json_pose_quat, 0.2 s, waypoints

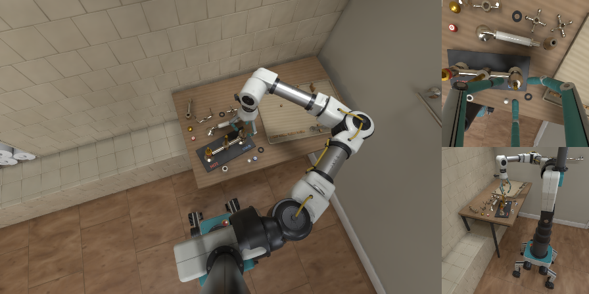R 472 -262 913, 1 0 -100, -22 -97 0, 56, tips 0 -34 199, 30 17 199, -30 17 200. Base. Camera 84 -26 1815, 34 -10 -93, -30 -95 0
{"arm": {"position": [0.472, -0.262, 0.913], "rotation": [0.001, 0.994, -0.113, 0.003], "gripper": 0.056, "thumb": [0.000, -0.034, 0.199], "index": [0.030, 0.017, 0.199], "middle": [-0.030, 0.017, 0.200]}, "base": [0.000, 0.000, 0.000]}

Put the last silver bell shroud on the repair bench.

{"arm": {"position": [0.472, -0.262, 0.910], "rotation": [0.000, 0.994, -0.112, 0.001]}, "base": [0.000, 0.001, 0.000]}
